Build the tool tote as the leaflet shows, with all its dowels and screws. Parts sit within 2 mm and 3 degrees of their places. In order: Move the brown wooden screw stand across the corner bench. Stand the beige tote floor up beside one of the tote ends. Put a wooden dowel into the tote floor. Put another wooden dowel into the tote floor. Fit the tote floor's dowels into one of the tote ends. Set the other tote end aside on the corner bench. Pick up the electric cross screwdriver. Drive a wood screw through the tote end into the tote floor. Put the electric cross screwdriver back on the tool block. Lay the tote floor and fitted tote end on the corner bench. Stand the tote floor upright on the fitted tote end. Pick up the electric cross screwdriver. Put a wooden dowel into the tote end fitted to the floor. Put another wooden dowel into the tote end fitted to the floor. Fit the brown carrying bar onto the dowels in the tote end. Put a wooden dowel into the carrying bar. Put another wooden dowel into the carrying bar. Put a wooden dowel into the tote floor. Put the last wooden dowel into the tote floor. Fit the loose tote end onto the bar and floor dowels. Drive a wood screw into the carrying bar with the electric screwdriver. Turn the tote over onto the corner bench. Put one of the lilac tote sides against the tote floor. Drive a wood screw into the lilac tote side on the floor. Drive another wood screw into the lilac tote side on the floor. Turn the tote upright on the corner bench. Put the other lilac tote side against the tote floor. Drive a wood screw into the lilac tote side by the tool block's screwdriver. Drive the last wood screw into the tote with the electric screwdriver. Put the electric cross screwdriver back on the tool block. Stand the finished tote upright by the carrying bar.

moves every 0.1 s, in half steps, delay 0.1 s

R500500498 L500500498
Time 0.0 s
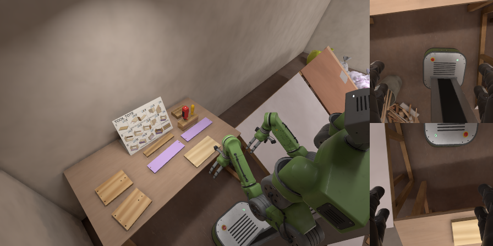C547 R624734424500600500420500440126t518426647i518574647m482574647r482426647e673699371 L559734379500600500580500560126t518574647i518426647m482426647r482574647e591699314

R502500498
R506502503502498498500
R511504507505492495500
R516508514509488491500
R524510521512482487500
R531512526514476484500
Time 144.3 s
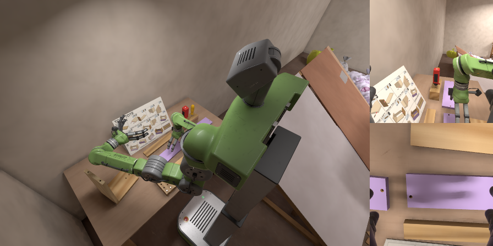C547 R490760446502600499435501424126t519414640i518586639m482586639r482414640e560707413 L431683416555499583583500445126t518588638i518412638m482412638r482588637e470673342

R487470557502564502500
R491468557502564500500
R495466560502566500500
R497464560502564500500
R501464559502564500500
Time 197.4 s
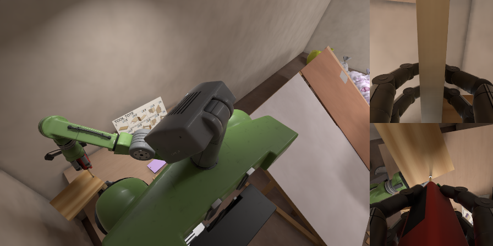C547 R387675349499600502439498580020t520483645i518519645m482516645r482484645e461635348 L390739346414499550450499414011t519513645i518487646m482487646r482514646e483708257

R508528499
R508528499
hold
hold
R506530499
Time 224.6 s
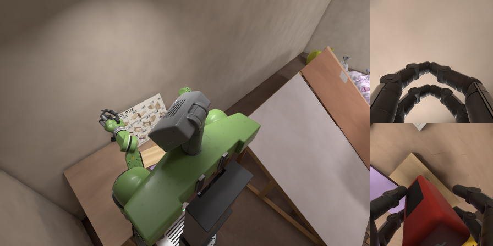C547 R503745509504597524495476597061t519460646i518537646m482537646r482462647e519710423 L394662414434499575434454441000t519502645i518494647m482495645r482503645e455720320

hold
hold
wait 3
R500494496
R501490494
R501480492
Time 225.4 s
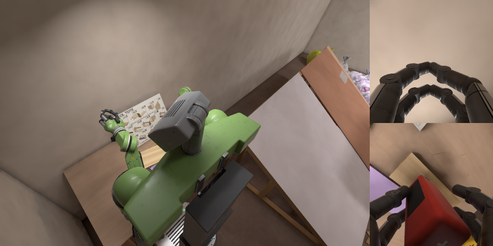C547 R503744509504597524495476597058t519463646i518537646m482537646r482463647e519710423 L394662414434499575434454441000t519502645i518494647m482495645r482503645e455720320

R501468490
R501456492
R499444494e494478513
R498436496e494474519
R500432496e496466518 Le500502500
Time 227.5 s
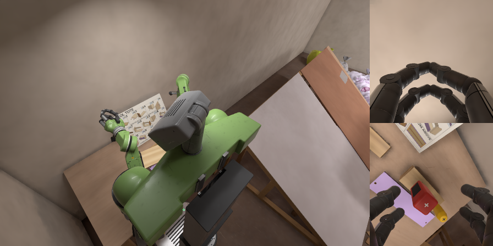C547 R491715504494596527487472595090t519447647i518552647m482553647r482447647e515696425 L394662414434499575434454441000t519502645i518494647m482495645r482503645e455720320

R395478453501478510500t500483500i500519499m500518499r500482499
R397484448499478508500t500484497i500518496m500518496r500482496
R404494440498478504500t500485495i500518493m500518493r500482493
R409504435498480502500t500486493i500514493m500514493r500486493
R418516426496480500500
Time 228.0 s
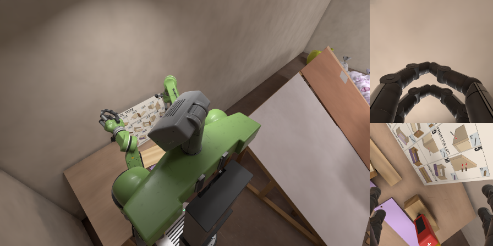C547 R464712492483595525470470591126t519420643i518581643m482580643r482419643e507695420 L394662414434499575434454441000t519502645i518494647m482495645r482503645e455720320

R427528417493482495500t500495496i500504497r500496497
R442544407491484493500
R457558402489486493500
R477568403489488491500
R493574405489488491500
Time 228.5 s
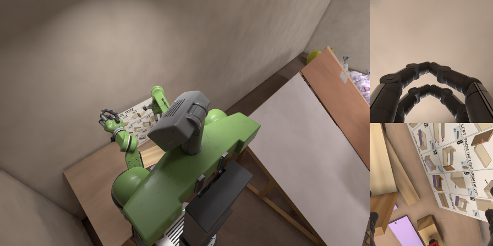C547 R448723469485597517456478587126t519413638i518587639m482586639r482413639e502698409 L394662414434499575434454441000t519502645i518494647m482495645r482503645e455720320

R509580406489492491500
R519582410487494490500
R528584415487496488500
R536584420489496489500e538542450
R539582426491498491500e542544455 Le500498500
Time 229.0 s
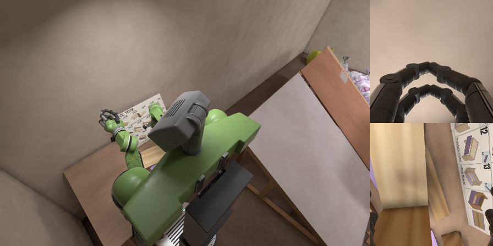C547 R452744446493600507449490586126t519413638i518587639m482586639r482413639e509708394 L394662414434499575434454441000t519502645i518494647m482495645r482503645e455720320

R538572436491498493500e539534460
R529550455493500495500e530520471
R522534470496500496500e518514482
R510516485498500498500e507506493
Re500500500
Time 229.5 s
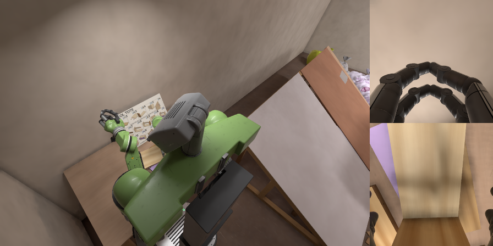C547 R460758433498600502448497586126t519413638i518587639m482586639r482413639e518716385 L394662414434499575434454441000t519502645i518494647m482495645r482503645e455720320

hold
hold
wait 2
R504500500
hold
hold
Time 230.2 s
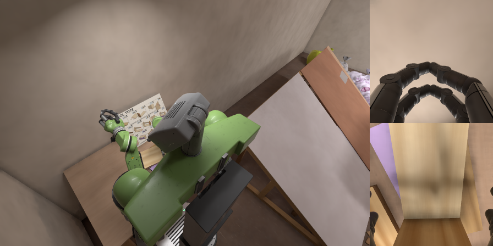C547 R460758433498600502448498586126t519413638i518587639m482586639r482413639e518716384 L394662414434499575434454441000t519502645i518494647m482495645r482503645e455720320

hold
R502508498
R502520498
R502538498
R502552500
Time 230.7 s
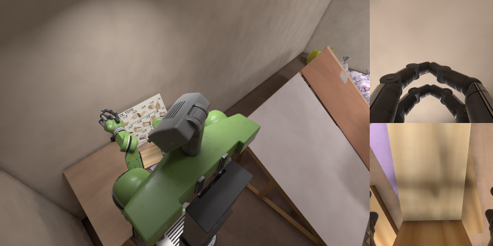C547 R460761433498600502448498586126t519413638i518587639m482586639r482413639e519717384 L394662414434499575434454441000t519502645i518494647m482495645r482503645e455720320

R502556500
R502552498
R502544498
R502536498
R502526498
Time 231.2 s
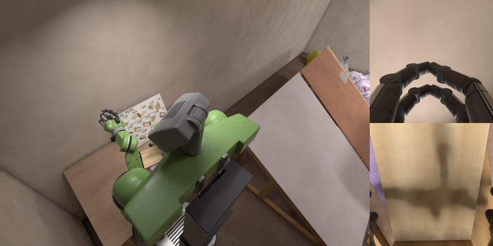C547 R460775433499600502448498586126t519413638i518587639m482586639r482413639e520722383 L394662414434499575434454441000t519502645i518494647m482495645r482503645e455720320

R500516498
hold
hold
hold
Rt500506504i500495504m500494504r500506504
Rt500511507i500489507m500489507r500511507
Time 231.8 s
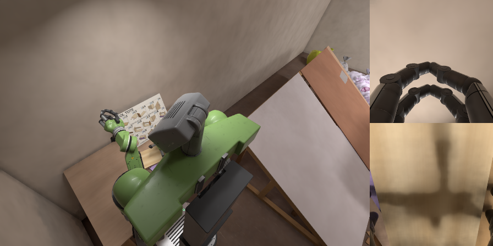C547 R460778433498600502448498586126t519413638i518587639m482586639r482413639e520724383 L394662414434499575434454441000t519502645i518494647m482495645r482503645e455720320

Rt500512507i500488507m500488507r500512507
Rt500510505i500487505m500488505r500512505
Rt500505502i500492502m500499500r500504501
Rt500507502i500483506m500481506r500518506
Rt500520505i500462508m500460508r500539508
Rt500532506i500445506m500442506r500556506
Rt500532506m500444505
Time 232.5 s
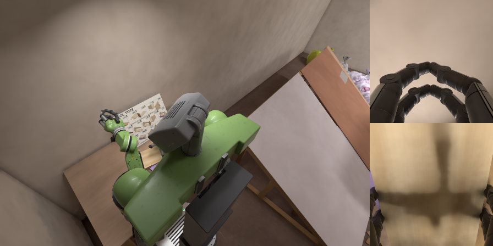C547 R460778433498600502448497586126t519424645i518575645m482575645r482424645e520724383 L394662414434499575434454441000t519502645i518494647m482495645r482503645e455720320

hold
Rr500555505
hold
Rt500532506
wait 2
R502498500
R502492500
R502484498
R500476498
R500468500
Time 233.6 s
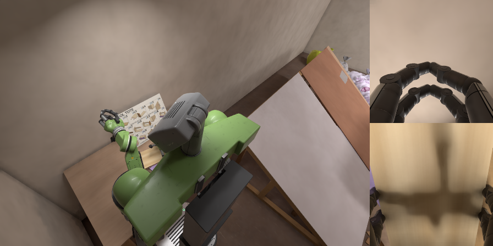C547 R461777433499600502448498586126t519424645i518575645m482575645r482425645e521723383 L394662414434499575434454441000t519502645i518494647m482495645r482503645e455720320

R500468500
R500470498
R500478498
R500486498
hold
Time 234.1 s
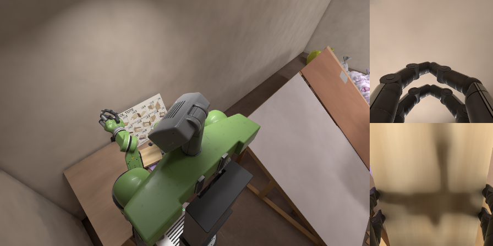C547 R461771433498600502448498586126t519424645i518575645m482575645r482425645e520721383 L394662414434499575434454441000t519502645i518494647m482495645r482503645e455720320

hold
hold
R493496491500498500500
R482498480498496500500
R466500462498494500500
R456498448498492500500
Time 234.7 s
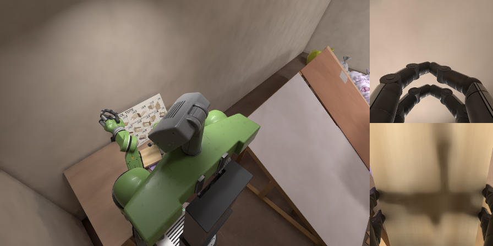C547 R459771432499600501447498585126t519424645i518575645m482575645r482425645e519721383 L394662414434499575434454441000t519502645i518494647m482495645r482503645e455720320

R450494442496490504500
R452486442491490511500
R456478445488490517500
R460472449483490522500
R461468451481492524500
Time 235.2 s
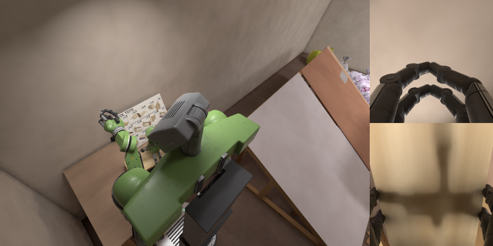C547 R446770418493600495440500580126t519424645i518575645m482575645r482425645e517720382 L394662414434499575434454441000t519502645i518494647m482495645r482503645e455720320

R461470455481492524500
R463472455481492524500
R463472455479492524500
R463472453479492524500
R463472455479492524500
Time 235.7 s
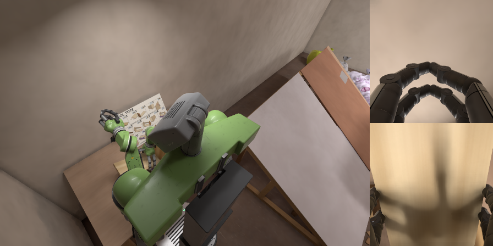C547 R436764405474594478434500576126t519424645i518575645m482575645r482425645e518719381 L394662414434499575434454441000t519502645i518494647m482495645r482503645e455720320

R463474455479492524500
R463476455479492524500
R463478453479492522500
R463478453477492522500
R461478453477492522500
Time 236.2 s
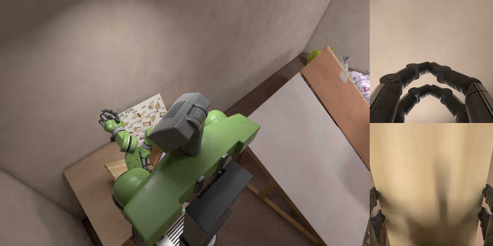C547 R425758393459581459429500571126t519424645i518575645m482575645r482425645e517720382 L394662414434499575434454441000t519502645i518494647m482495645r482503645e455720320

R463482455477492522500
R463482455477492522500
R463484455478492520500
R461484455478492520500
R461486455478492520500
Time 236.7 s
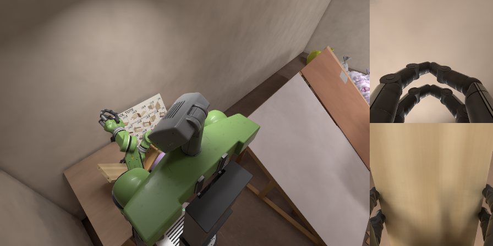C547 R414754381449563441424500565126t518424645i518575645m482575645r482425645e515722383 L394662414434499575434454441000t519502645i518494647m482495645r482503645e455720320

R461488455478494520500
R461490455476494519500
R461494455476492519500
R461496453476492519500t500533506i500448505m500446505
R461500453476492517500
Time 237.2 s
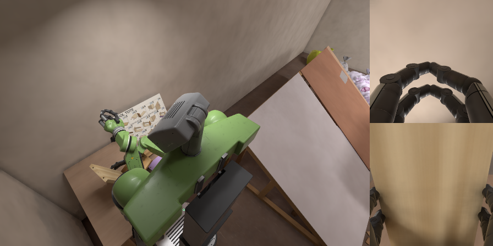C547 R403752369445539426419500559126t518424645i518575645m482575645r482425645e508724384 L394662414434499575434454441000t519502645i518494647m482495645r482503645e455720320

R461504453476492517500
R461506455476494517500
R461508455476494515500
R463512457478492514500
R466514462480494514500
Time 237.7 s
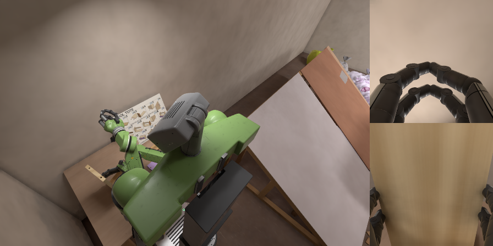C547 R393753356447513416415500553126t518424645i518575645m482575645r482425645e497725385 L394662414434499575434454441000t519502645i518494647m482495645r482503645e455720320

R477518473487496511500
R488518482493498505500
R497516494498500502500
R502516498
R504512500
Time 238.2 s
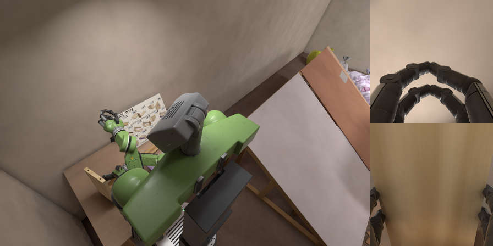C547 R387757350450499413413500550126t518424645i518575645m482575645r482425645e484722386 L394662414434499575434454441000t519502645i518494647m482495645r482503645e455720320

R504506500
R502502500
hold
hold
R504498498
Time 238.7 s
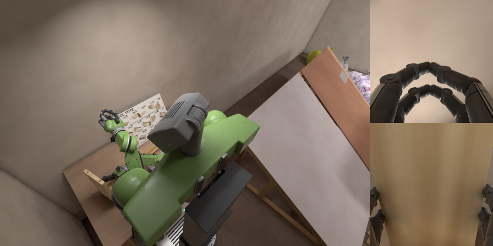C547 R387760350450499414414500550126t518425645i518575645m482575645r482425645e483722387 L394662414434499575434454441000t519502645i518494647m482495645r482503645e455720320

hold
R504500498t500525506i500461507m500459507r500541507
Rt500508502i500487504m500487504r500514504
Rt500499500i500501500m500501500r500499500
Rt500499500i500501500m500501500r500499500
Rt500498500i500501500m500501500r500499500
R504498500500500500500t500498500i500501500m500501500r500499500
Rt500495498i500503498m500503498r500496498
Rt500492495i500508495m500508494r500492495
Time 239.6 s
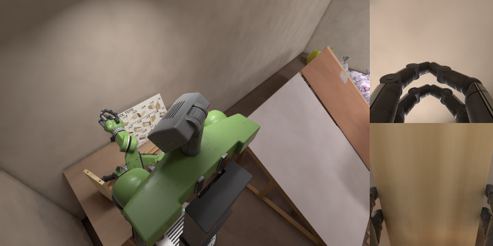C547 R387760350450499414414500550126t519421644i518579644m482579644r482422644e483722387 L394662414434499575434454441000t519502645i518494647m482495645r482503645e455720320

Rt500489492i500512491m500512491r500488491
Ri500509493m500509493r500491493
Rt500496496i500505496m500505496
Rt500499499m500501499r500498499
hold
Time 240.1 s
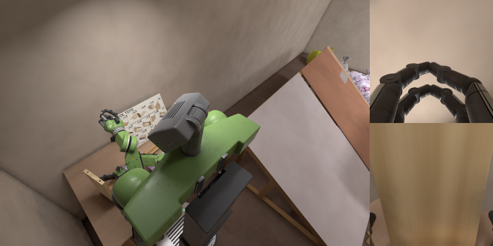C547 R387760350450499414414500550126t519410636i518590636m482590636r482411636e483722387 L394662414434499575434454441000t519502645i518494647m482495645r482503645e455720320

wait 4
R504500502
R509500509
R517498526
R525492543
R527476560502500496500
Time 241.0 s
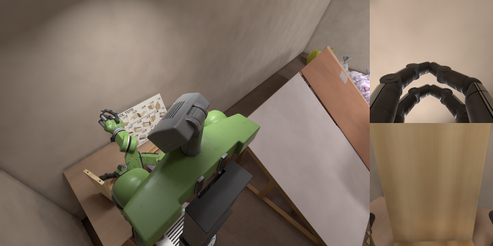C547 R389760354450500414414500550126t519410636i518590636m482590636r482410636e485722388 L394662414434499575434454441000t519502645i518494647m482495645r482503645e455720320

R526460570505498491500
R517440579506498483500
R508426584509498475500
R503424591512500469500
R507430597514504467500e494466538
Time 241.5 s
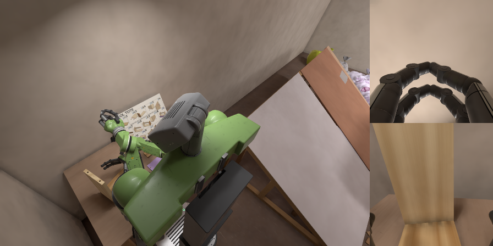C547 R393747373451512414414510550126t519410636i518590636m482590636r482410636e491721393 L394662414434499575434454441000t519502645i518494647m482495645r482503645e455720320

R512436604514508463500e493464541
R518442607515510461500e493460543
R523448609515514461500
R527454610513518461500
R534456609513522461500
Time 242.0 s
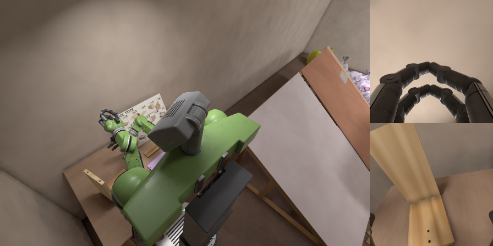C547 R397734401451538422426530560126t519410636i518590636m482590636r482410636e490712403 L394662414434499575434454441000t519502645i518494647m482495645r482503645e455719319

R538460607512524463500
R544462606510526463500
R548464604510528463500
R554468603508532463500
R558468604508534465500
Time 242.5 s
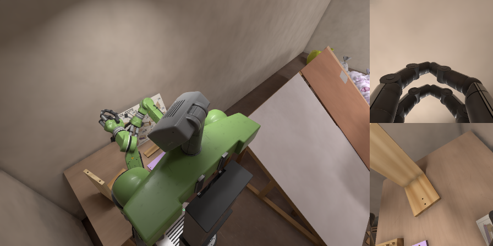C547 R408725430451561438455544578126t519410636i518590636m482590636r482410636e492700413 L394662414434499575434454441000t519502645i518494647m482495645r482503645e455720319

R563470602508536465500
R565470598506538466500
R569474595506538466500e517462530
R572474591506540468500
R574476587506542468500
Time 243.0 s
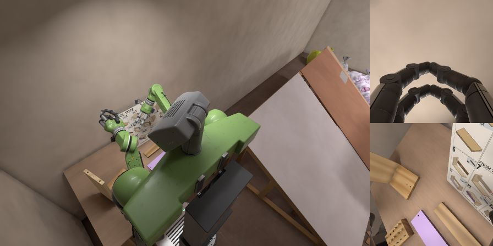C547 R425719456454578457497547588126t519410636i518590636m482590636r482410636e497689421 L394662414434499575434454441000t519502645i518494647m482495645r482503645e455720319

R579476584503542470500
R585474578503544470500
R590476575503546470500e523466523
R592476573503546470500e524470521 Le500502502
R597478570503548470500e523470523
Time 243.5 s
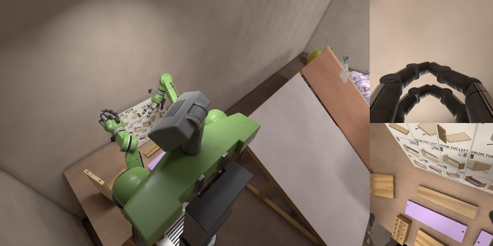C547 R447713479463590476544540581126t519410636i518590636m482590636r482410636e503679427 L394662414434499575434454441000t519502645i518494647m482495645r482503645e455720319

R601480566503550470500
R604484560503550472500
R608486557503552472500
R611488553503552472500e526486519
R611498547505552472500
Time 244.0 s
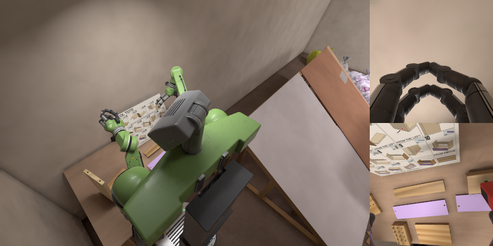C547 R471710495477597490579525555126t519410636i518590636m482590636r482410636e511671431 L394662414434499575434454441000t519502645i518494647m482495645r482503645e456719319

R608512543505552472500
R595528533505546476500
R580542523504538480500
R557540513504526484500
R536528506503518490500
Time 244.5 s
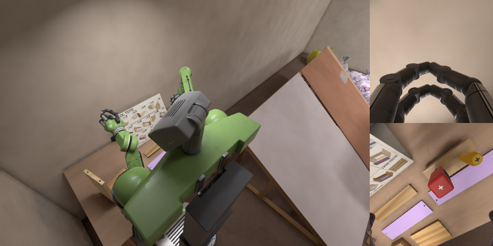C547 R499716506497600499599503514126t519410636i518590636m482590636r482410636e517673434 L395662414434499575434454441000t519502645i518494647m482495645r482503645e455720320

R514514500
hold
hold
R500498496
hold
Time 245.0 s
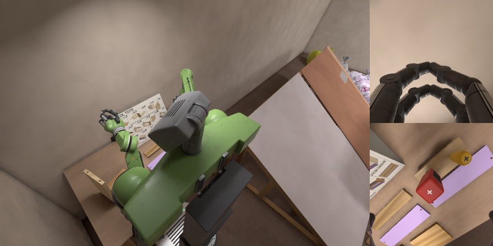C547 R503719507500600500600500509126t519410636i518590636m482590636r482410636e518676434 L394662414434499575434454441000t519502645i518494647m482495645r482503645e455720320

hold
R498498496
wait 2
R500498496
hold
Rt500507505i500495504m500496504r500506505
R500498496t500512508i500489507m500490507r500512508
R498500496t500513508i500488508m500489508r500514509
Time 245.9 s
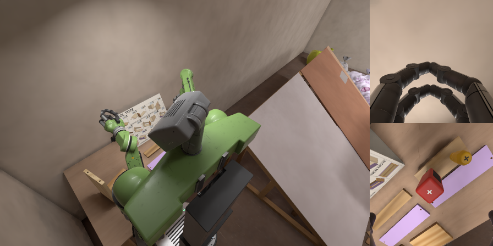C547 R502719507500600500600500509126t519413639i518588637m482589637r482412638e518676434 L394662414434499575434454441000t519502645i518494647m482495645r482503645e455720320

R498502496500502498500t500511506i500488507m500487508r500515507
R498504496t500509503i500490505m500488505r500513503
Rt500506502i500490503m500487503r500512502
R500502498t500504500i500490501m500489501r500511500
R500502498500502498500t500503500i500488500m500488500r500512500
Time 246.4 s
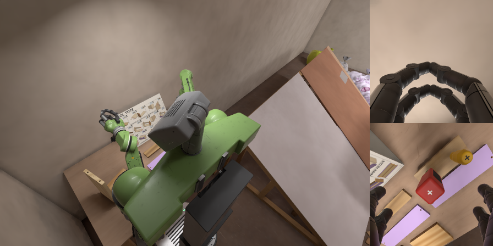C547 R502720507501600500600499508126t519429647i518571646m482569647r482433647e518677434 L394662414434499575434454441000t519502645i518494647m482495645r482503645e455720320

R498504498t500505500i500488500m500488500r500512500
Rt500508500i500487500m500488500r500512500
R498502496t500511500i500487500m500488500r500512500
R498502496500502498500t500510500i500487500m500488500r500512500
R498506496t500509500i500487500m500488500r500512500
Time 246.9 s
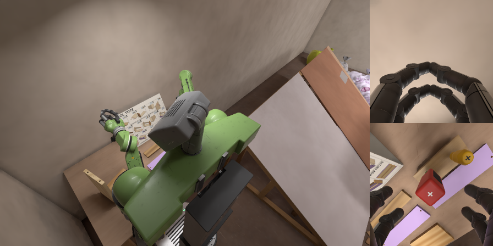C547 R502721507502600500600498508100t519438647i518554646m482553647r482449647e518678434 L394662414434499575434454441000t519502645i518494647m482495645r482503645e455720320

R498510498t500509500i500487500m500488500r500511500e498512504
R500524496t500509500i500489500m500490500r500505500
R502538496t500510500i500495500m500495500r500504500
R502550496t500510500i500497500m500496500
R502556496t500510500m500498500r500502500
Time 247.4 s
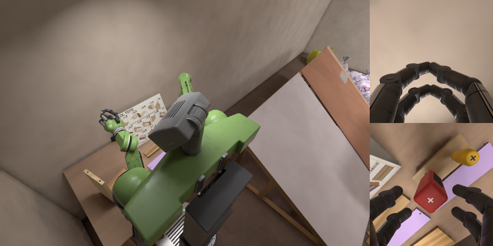C547 R502728507503600499600497507067t518454647i518538646m482538647r482462647e517682434 L394662414434499575434454441000t519502645i518494647m482495645r482503645e455720320

R502558496500500500500t500502500i500494500m500494500r500506500
R502560496t500511498i500479496m500479496r500521496
R500560496t500503500i500500501m500501500r500501500
R500558496i500505500m500505500r500495500
R500548496i500511502
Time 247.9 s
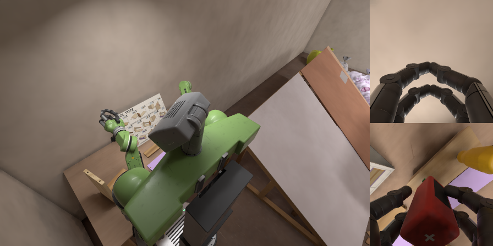C547 R502744507503600499600497507046t518465646i518528646m482528646r482473646e518691433 L394662414434499575434454441000t519502645i518494647m482495645r482503645e455720320

R500532496
R500518496
hold
hold
hold
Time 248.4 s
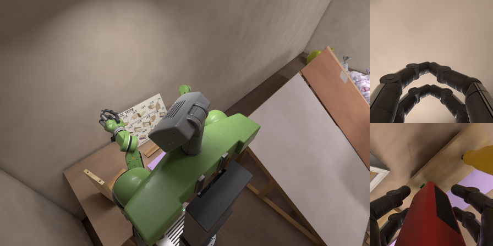C547 R502750506503600499600497507056t518464647i518536647m482536646r482464646e518695432 L394662414434499575434454441000t519502645i518494647m482495645r482503645e455720320

hold
hold
R498496498
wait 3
Rt500505500i500495500m500495501r500505501
hold
Rt500505500i500495500m500495500r500505500
Rt500505500i500494500m500495500r500505500
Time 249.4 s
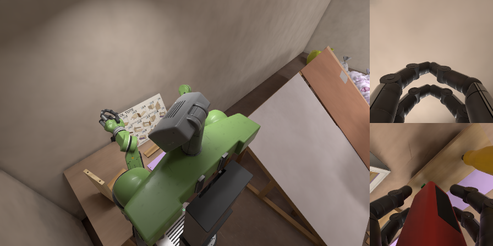C547 R502750506503600499600497507052t518466647i518534647m482534647r482466647e518695432 L394662414434499575434454441000t519502645i518494647m482495645r482503645e455720320

Rt500505500i500494500m500494500r500506500
Rt500505500i500494500m500495500r500505500
Rt500505500i500494500m500495500r500505500
Rt500505500i500494500m500494500r500506500
Rt500505500i500494500
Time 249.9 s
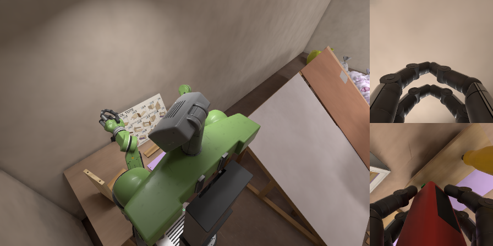C547 R502750506503600499600497507035t518474647i518525647m482526647r482474647e518695432 L394662414434499575434454441000t519502645i518494647m482495645r482503645e455720320

Rt500505500i500494500m500495500r500505500
Rt500501500i500499500m500494500r500506500
hold
Rt500502499i500496498m500498499r500502499
Rt500516494i500476490m500480491r500520491
Rt500526488i500462481m500466482r500534482
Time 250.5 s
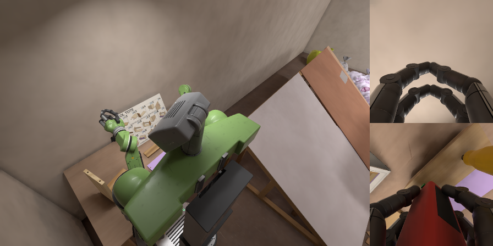C547 R502750506503600499600497507028t519478647i518522647m482520647r482480647e518695432 L394662414434499575434454441000t519502645i518494647m482495645r482503645e455720320

Rt500529486i500459477m500462478r500539478
Ri500461478r500537479
Rm500465480
hold
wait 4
R500494496
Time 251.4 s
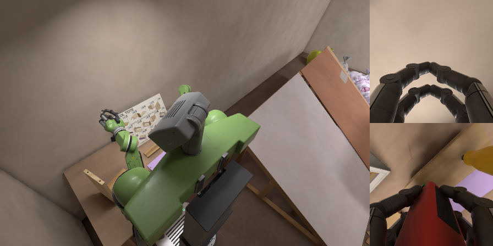C547 R502750507503600499600497507021t519481646i518519646m482516645r482483646e518695432 L394662414434499575434454441000t519502645i518494647m482495645r482503645e455720320

hold
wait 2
R500484496
R500470496
R498448496
R498430496t499528486i501459476m501463478r501539477
